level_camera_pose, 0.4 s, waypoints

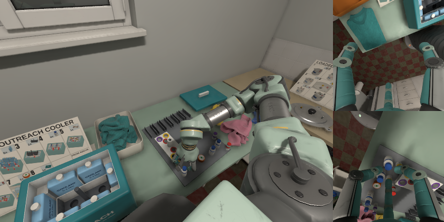R 90 626 338, 0 100 0, -53 0 85, 32, tips 0 -24 147, 20 12 147, -20 12 147. L -605 189 -66, 0 100 0, 79 0 62, 142, tips 0 82 147, 71 -41 147, -71 -41 147. Base. Head -38 41. Camera 731, 0 66 75, 100 0 0
R522657334500600500447500585032t500500500i500500500m500500500 L349547233500600500579500562142t500500500i500500500m500500500 B500500500 E500500

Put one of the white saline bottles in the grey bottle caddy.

R522662334500600500447500585032 E501500
